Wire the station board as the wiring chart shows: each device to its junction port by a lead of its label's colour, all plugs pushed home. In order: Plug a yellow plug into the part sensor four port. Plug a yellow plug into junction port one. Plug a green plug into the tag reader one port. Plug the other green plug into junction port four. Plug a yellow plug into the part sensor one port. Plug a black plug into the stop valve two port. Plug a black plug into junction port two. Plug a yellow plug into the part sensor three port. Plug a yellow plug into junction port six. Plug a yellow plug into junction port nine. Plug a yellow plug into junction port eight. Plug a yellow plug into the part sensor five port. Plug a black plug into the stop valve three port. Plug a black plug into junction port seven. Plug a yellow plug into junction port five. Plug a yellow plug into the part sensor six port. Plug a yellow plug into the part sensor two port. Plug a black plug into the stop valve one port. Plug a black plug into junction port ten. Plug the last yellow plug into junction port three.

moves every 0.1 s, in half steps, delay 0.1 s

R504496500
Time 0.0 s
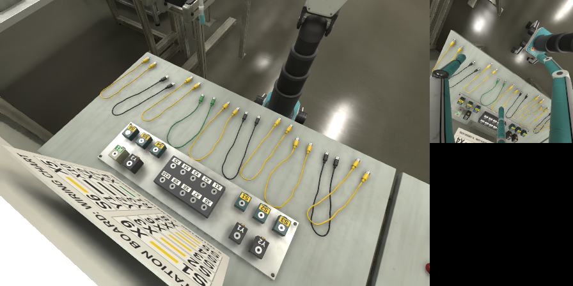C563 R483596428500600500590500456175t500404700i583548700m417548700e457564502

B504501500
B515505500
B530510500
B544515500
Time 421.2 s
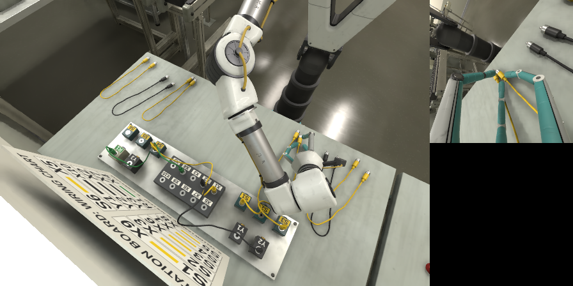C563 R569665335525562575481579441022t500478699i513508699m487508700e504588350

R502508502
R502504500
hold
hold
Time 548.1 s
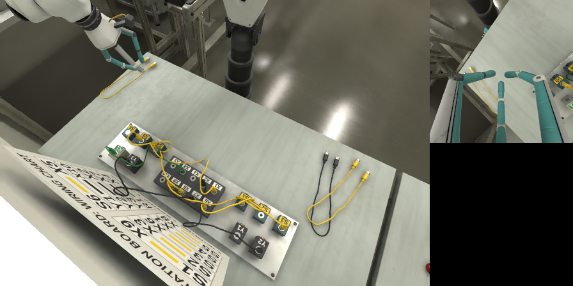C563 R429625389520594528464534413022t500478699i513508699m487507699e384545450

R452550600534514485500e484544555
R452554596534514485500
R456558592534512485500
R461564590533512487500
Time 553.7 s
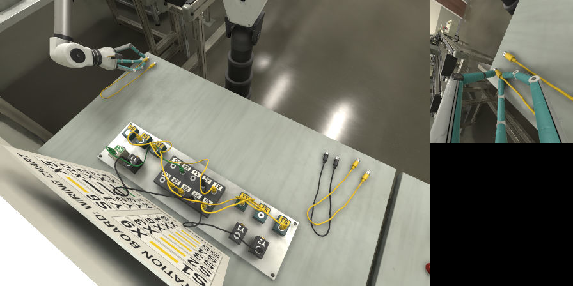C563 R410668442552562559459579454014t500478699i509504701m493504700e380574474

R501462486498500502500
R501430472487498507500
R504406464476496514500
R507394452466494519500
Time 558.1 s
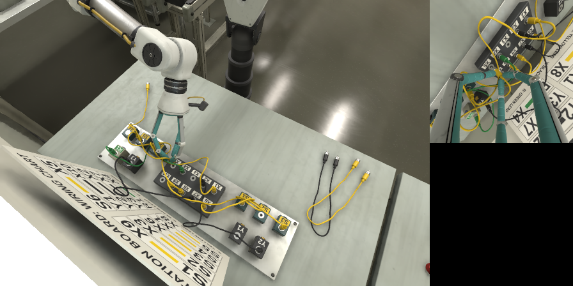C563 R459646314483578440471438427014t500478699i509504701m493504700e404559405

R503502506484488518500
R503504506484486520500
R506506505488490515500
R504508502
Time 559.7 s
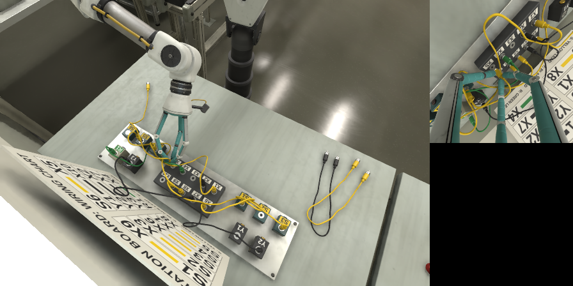C563 R459649314479570431485428432014t500478699i509505701m493504700e405561404

R504502500
hold
hold
hold
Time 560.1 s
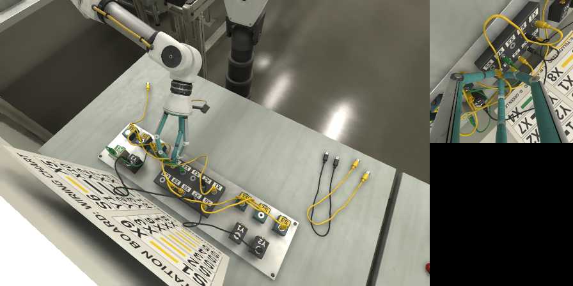C563 R459649314479570431485428432014t500478699i509505701m493504700e405561404

R502504502
R502508504
R500510504
R500510504
R500508502
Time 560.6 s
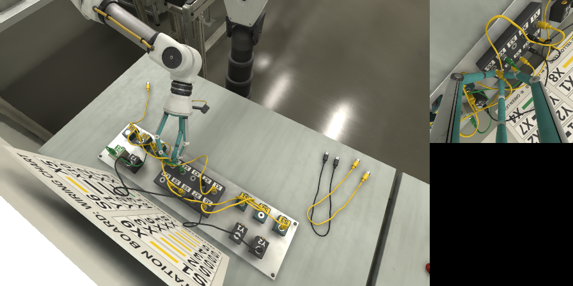C563 R459651314479570432485429432014t500478699i509506701m493505700e405562404

R502506502
R504504502
hold
hold
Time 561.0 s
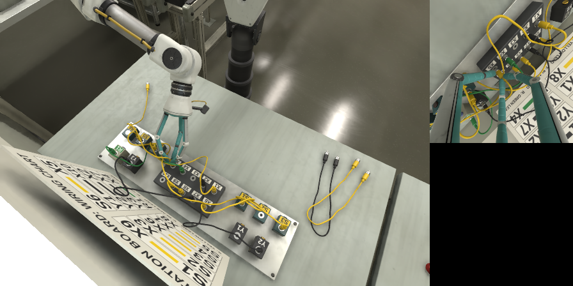C563 R459651315479570431485428432013t500478699i507507701m495505700e404563404

R502506502
R502508502
R504510504
R504510504i495496498m506497498
R504512504i495495498
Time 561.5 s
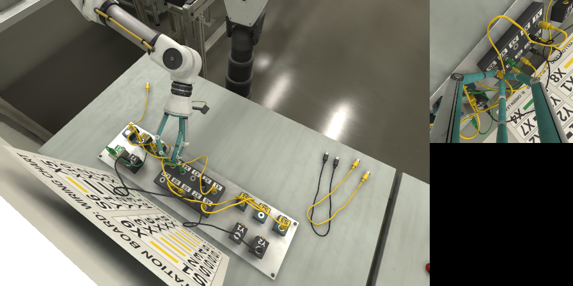C563 R459652315479569431485428432014t500478699i507508701m495506700e404563404

R504512502m505496498
R504512502m505495498
R504512502i495493498
Ri497494499m504496499
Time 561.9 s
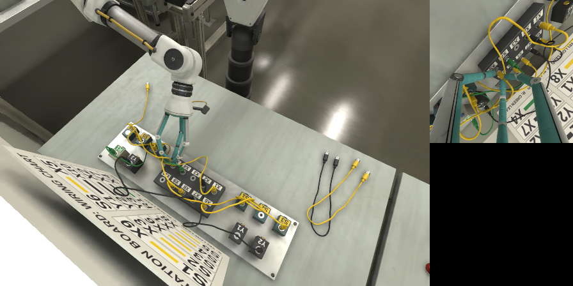C563 R459652315479569431485428432016t500478699i507510701m494508700e405563404

hold
hold
hold
R502512502
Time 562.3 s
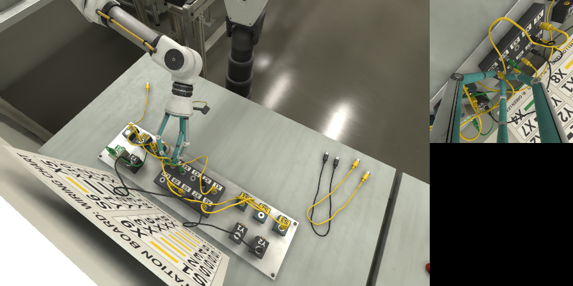C563 R460653315479569431485428432018t500478699i508511701m494509700e405564404

hold
R502516504
R504514502
R504514504
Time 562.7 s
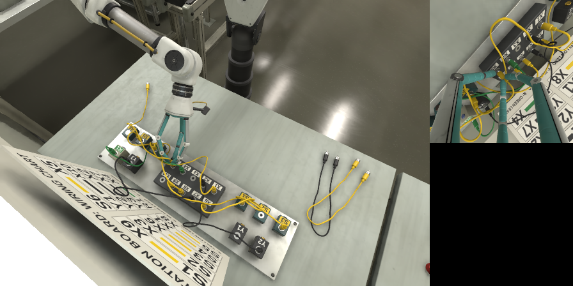C563 R459654315479569431485428432018t500478699i508511701m494509700e405564404

hold
hold
hold
R502506500
R500502498
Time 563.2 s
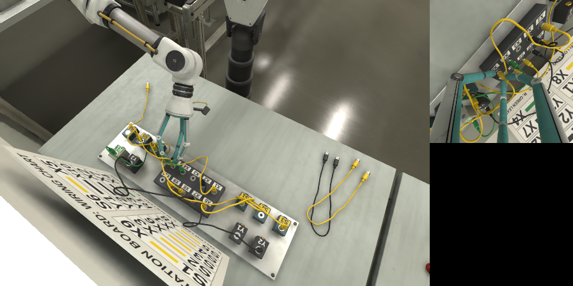C563 R460654315479569431485428433019t500478699i508512701m494510700e405565404

R501496494
R501492494
R501490494
R500490496i496496499m504498499
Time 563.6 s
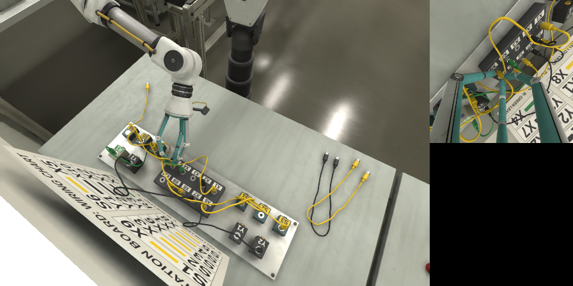C563 R459653315479570431485428432015t500478699i508508701m494506700e405564404

R502490498
R502490500
hold
Ri497499499m503500499
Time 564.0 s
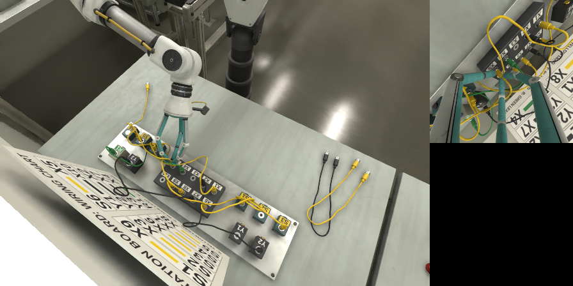C563 R459652314479570432485429432013t500478699i508505701m495504700e405563404

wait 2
Ri504502499m497502499
Ri503502499
Ri503503499
Ri502502501m495503501
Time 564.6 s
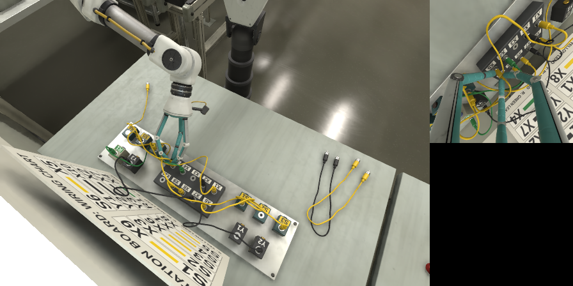C563 R459651314479570432485429432016t500478699i511506700m493505699e405563404

Ri502501500
Rm496502500
Rm498500500
Ri501500499m498500500
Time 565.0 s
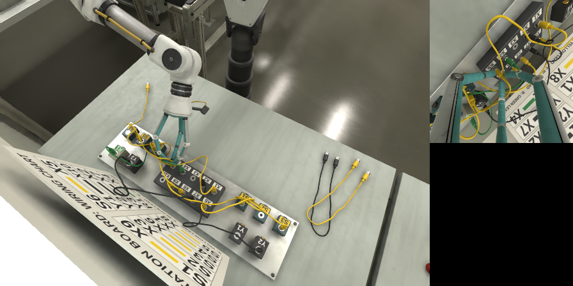C563 R459651314479570432485429432021t500478699i513508700m488508699e405563404

hold
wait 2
R505482509
R506464521
R504434543
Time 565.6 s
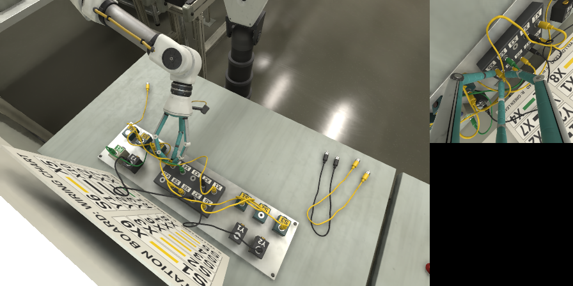C563 R459650315479570432485429432022t500478699i514508700m487507699e405562404

R500416562502498500500
R491412569514498499500
R485422569528496499500
R479436564540496498500
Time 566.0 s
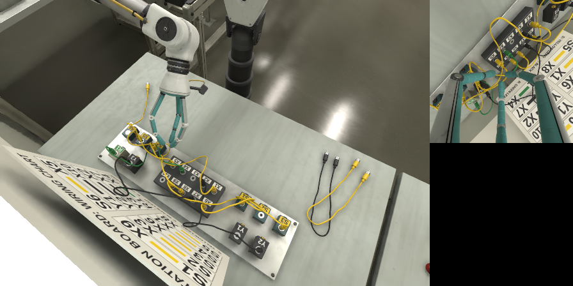C563 R458638325480572434485431429022t500478699i514508700m487508699e400554410

R475446564547494497500
R473456566549494495500
R469464567549494495500
R467472569549492495500
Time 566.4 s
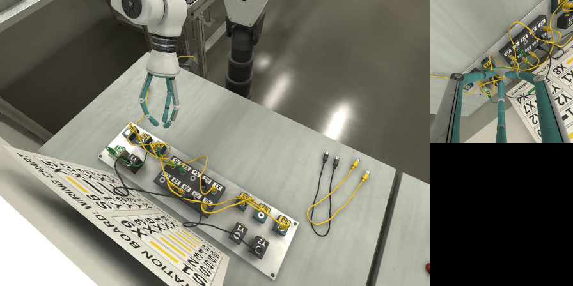C563 R454630337483587454487452413022t500478699i514508700m487508699e396545419

R465478567549492495500
R463486569549492495500
R461490568549494495500
R459498568547494497500e490502519
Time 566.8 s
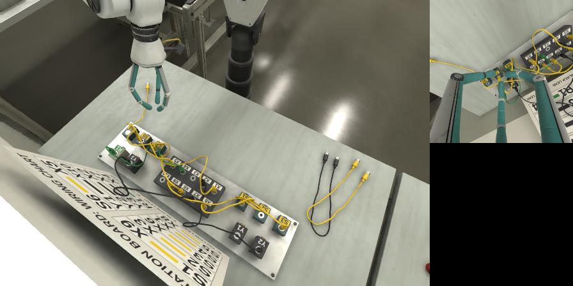C563 R447627350487597479490478403022t500478699i514508700m487508699e394543425

R459504568547494497500
R459510566547494497500
R459516564549494497500
R460526562549494497500
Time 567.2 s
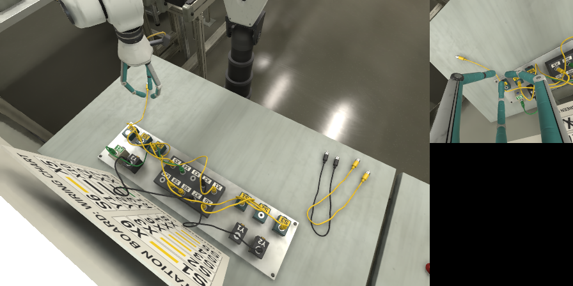C563 R440629363490599506494505400022t500478699i514508700m487508699e392544427

R462532560549494497500
R464540561549494497500
R468544559547492497500
R470552557547492497500
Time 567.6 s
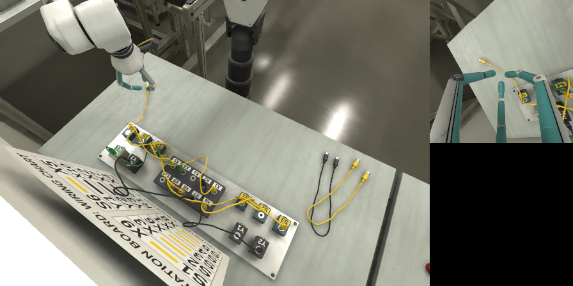C563 R433634375492594533498533406022t500478699i514508700m487508699e392548425

R472556555547492497500e509540471
R472562553547494497500e512544463
R477568550547494497500
R481572544547494497500
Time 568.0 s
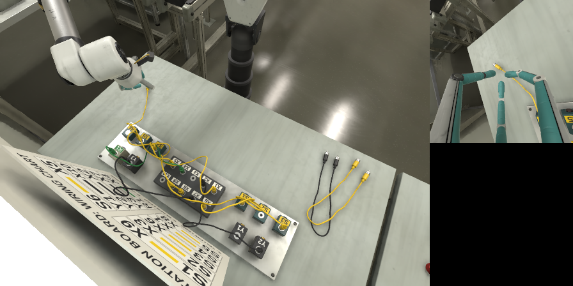C563 R428643386492582557503557418022t500478699i514508700m487508699e393555421

R484574541544492498500
R488568535536494498500
R495560530528496499500
R500546524
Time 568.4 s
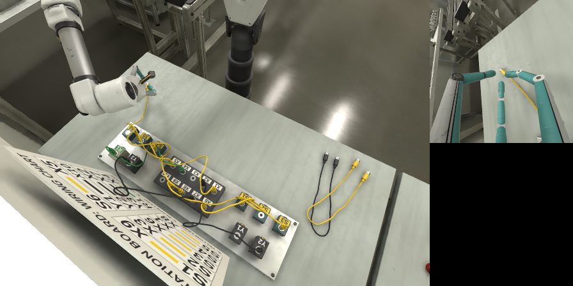C563 R425655394491565575507576435022t500478699i514508700m487508699e398566413

R500536516
R501524510
R501516506
hold
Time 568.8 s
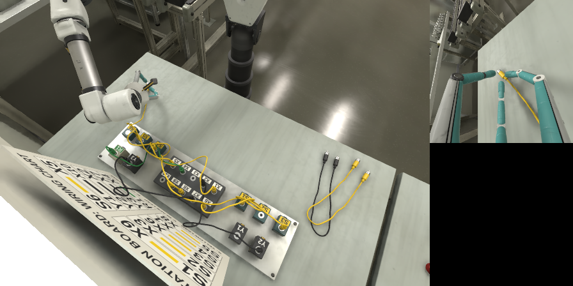C563 R424661397491561578507579439022t500478699i514508700m487508699e399572411

hold
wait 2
R497508512500498500500
R490518521500496500500
R489524525
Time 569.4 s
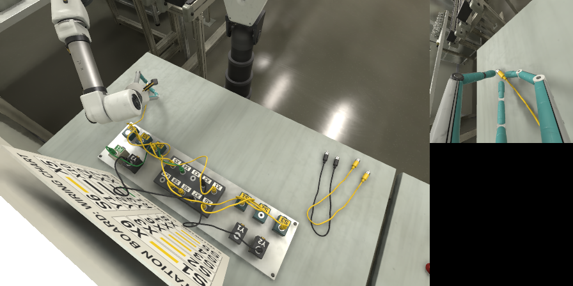C563 R424662398490562578507579439022t500478699i514508700m487508699e399572411

R492522517
R499518508
R502514502
R502508498
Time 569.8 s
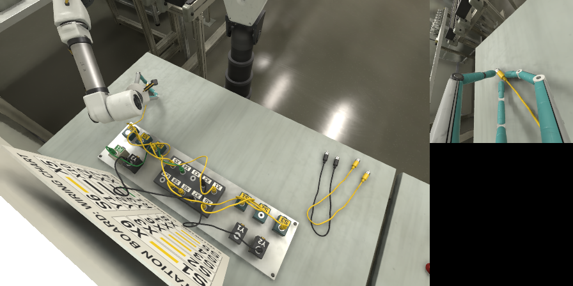C563 R422666400490562578508579439022t500478699i514508700m487508699e398574413

R502504498
hold
Ri499500500
Ri499501500
Ri499502501m500502501
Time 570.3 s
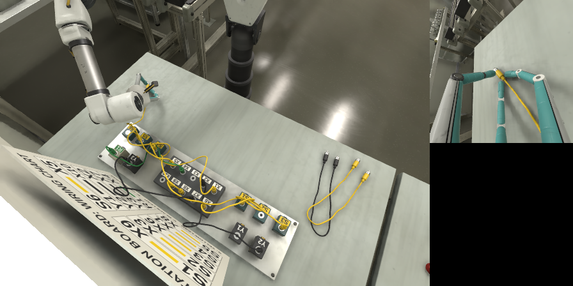C563 R422667400489562578508579439021t500478699i513507700m487507700e399575412

Ri499503501m500503501
Ri500504501m500504501
Ri495501501m505501501
hold
Rm505501501
Ri494499499m506499499
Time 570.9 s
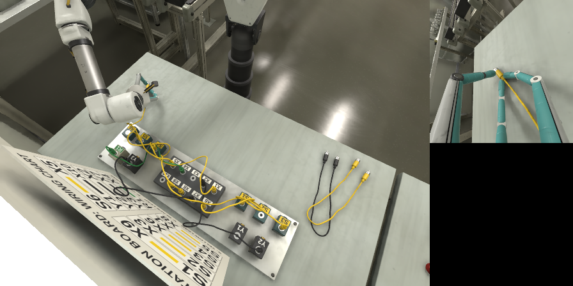C563 R422667400489562578508579439017t500478699i509506701m490506700e399575412

Ri493497498m507498498
Ri493496497m507497497
hold
hold
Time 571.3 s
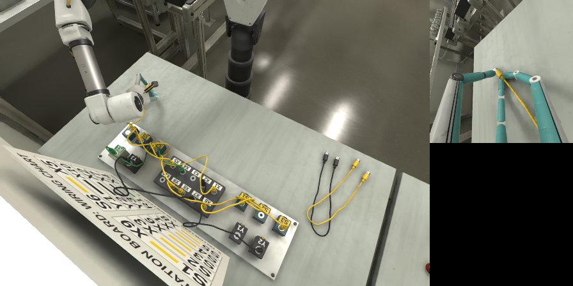C563 R422668400489562578508579439015t500478699i508504700m491505700e399575412

hold
hold
R502486498498502500500
R500472496494502501500e491476509
R499452492482506502500e477456528
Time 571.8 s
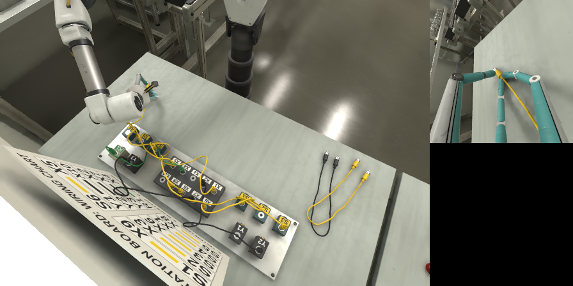C563 R422667400490562578508579439014t500478699i508503700m492504700e398575413

R497442490471508505500
R495434487463512504500
R491434487459514504500
R489434485459514504500
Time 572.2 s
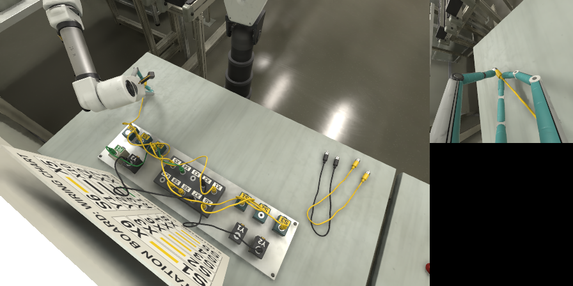C563 R421660398491572569504569428014t500478699i508503700m492504700e394566419

R489436485459514506500
R492438483461514506500
R490440481461514506500
R488444479461512506500
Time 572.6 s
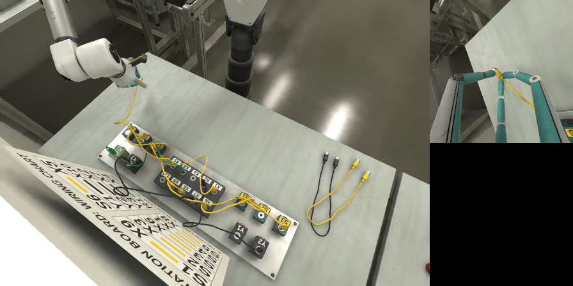C563 R419650394494586550496550414014t500478699i508503700m492504700e387558433

R488446475459512504500
R487446473459512506500e485474573
R487446471459514506500e487476573
R485450468459514506500
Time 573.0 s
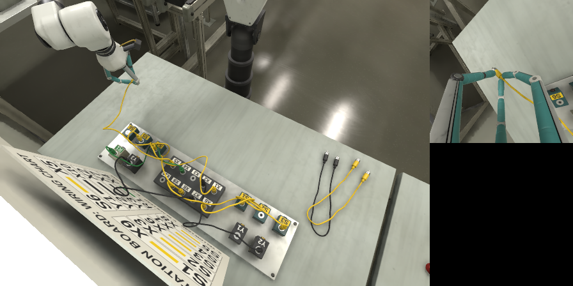C563 R417642388494595529488528405014t500478699i508503700m492504700e384553445

R485454466459514504500
R488462463459512504500
R490468459459512506500
R495476453459512506500
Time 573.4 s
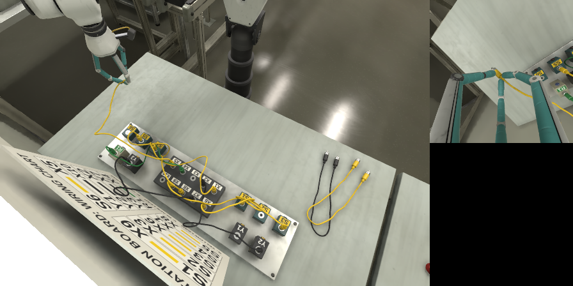C563 R414634381493600506479504402014t500478699i508503700m492504700e382550456

R499482450459514506500
R503492448459514506500
R505500448459514506500
R509508449459512506500
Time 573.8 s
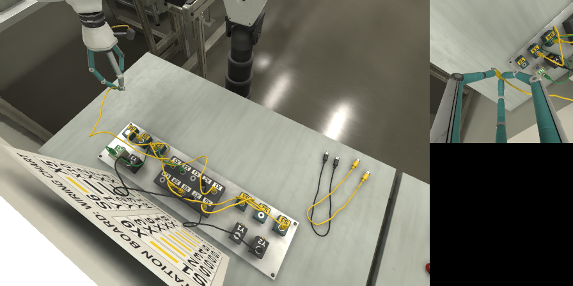C563 R412631371489598483472481406014t500478699i508503700m492504700e381551462

R511514451459512506500
R513522453459512506500e496516516
R513526455459514506500e497516510
R512534459459514506500
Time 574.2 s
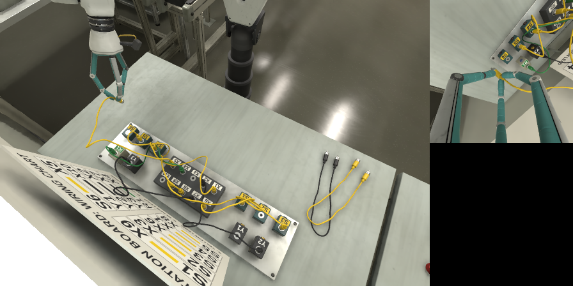C563 R413633361484591462466459415014t500478699i508503700m492504700e381553464

R514542459461512504500
R514548459472508503500
R512552459
R509544467494500501500
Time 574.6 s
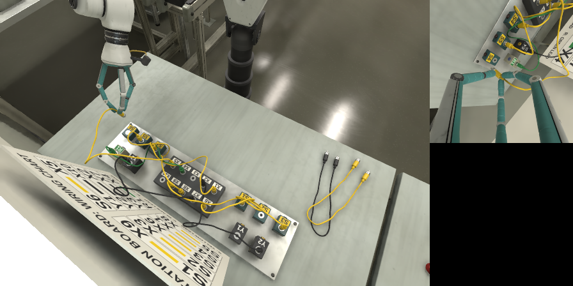C563 R414640352478580445462441429014t500478699i508503700m492504700e381557462

R505534474
R503518486
R503510492
hold
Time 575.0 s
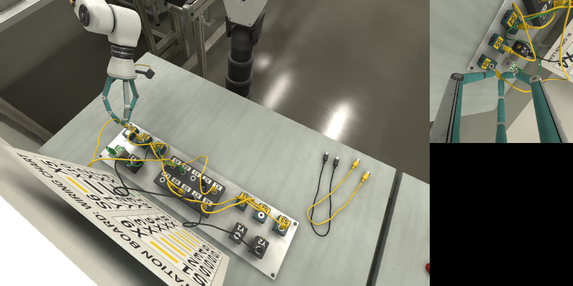C563 R415646347478579443462439431014t500478699i508503700m492504700e381560456

hold
hold
hold
R504498502496500504500
R504500504487498509500
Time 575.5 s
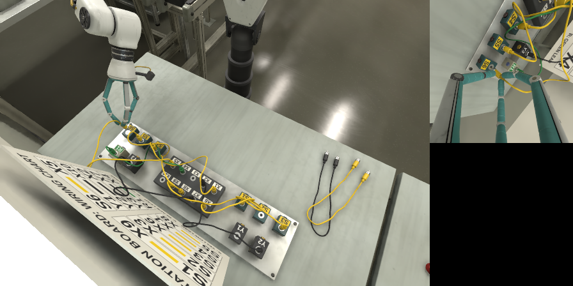C563 R415647347478579442462439431014t500478699i508503700m492504700e381560455

R505504507478494514500
R505506507474494517500
R505506507478494516500
R506506503
